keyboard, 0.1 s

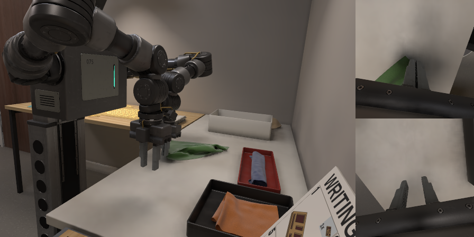R -66 277 631, 0 100 0, 87 0 -49, 30. L -35 347 909, -3 100 -6, -87 0 50, 2. Base. Camera 1161, 1 22 98, 100 -5 0

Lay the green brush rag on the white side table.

R> a1 f1 L> a1 f2 s10 x2
